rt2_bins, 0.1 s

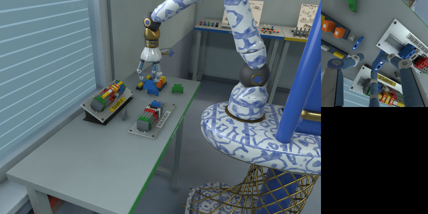R 481 -70 114, 1 0 -100, 4 100 0, 46, tips 0 -36 147, 24 12 148, -26 13 149. Base. Camera 217 919 551, 18 -85 -49, -97 -23 4

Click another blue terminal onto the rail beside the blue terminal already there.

0 117 141 122 128 129 124 199 128 128 128 128 128 128 128 128 128 128 128 128
